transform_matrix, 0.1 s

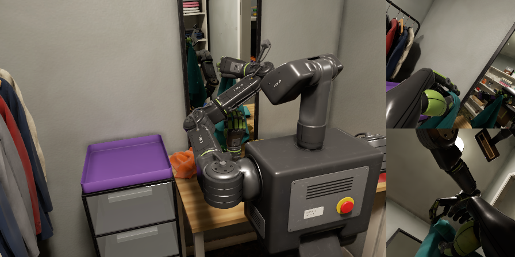R 537 30 1144, 62 -1 79, -79 1 62, 53, tips 15 13 124, 22 81 125, 4 81 126, -13 82 121, -28 84 109. L 585 15 1341, 97 -11 -21, -17 -94 -29, 0, tips 18 -51 120, 29 -57 126, 3 -51 123, -12 -48 122, -28 -50 109. Base. Camera -544 412 1580, 90 -19 -40, -24 -97 -6
right matrix: 0.017 -0.786 0.618 0.537 1.000 0.011 -0.013 0.030 0.004 0.618 0.786 1.144; gripper: 0.053; thumb: 0.015 0.013 0.124; index: 0.022 0.081 0.125; middle: 0.004 0.081 0.126; ring: -0.013 0.082 0.121; little: -0.028 0.084 0.109
left matrix: 0.161 -0.173 0.972 0.585 -0.322 -0.940 -0.114 0.015 0.933 -0.295 -0.207 1.341; gripper: 0.000; thumb: 0.018 -0.051 0.120; index: 0.029 -0.057 0.126; middle: 0.003 -0.051 0.123; ring: -0.012 -0.048 0.122; little: -0.028 -0.050 0.109
base: 0.000 0.000 0.000

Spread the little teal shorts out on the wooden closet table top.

right matrix: 0.017 -0.786 0.618 0.540 1.000 0.011 -0.013 0.030 0.004 0.618 0.786 1.157; index: 0.021 0.080 0.125; middle: 0.004 0.080 0.126; ring: -0.013 0.081 0.121; little: -0.028 0.083 0.109
left matrix: 0.160 -0.173 0.972 0.585 -0.322 -0.940 -0.114 0.015 0.933 -0.294 -0.206 1.341; thumb: 0.020 -0.072 0.107; index: 0.019 -0.036 0.117; middle: 0.004 -0.045 0.121; little: -0.027 -0.050 0.109
